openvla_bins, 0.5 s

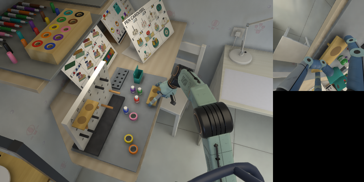R 134 38 1138, -34 48 81, -88 -46 -10, 113, tips 0 27 101, 74 39 146, -73 39 145. Camera 938, -4 -62 -78

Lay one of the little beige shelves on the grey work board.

128 128 128 128 128 128 243 128 128 126 151 137 117 105 137 117
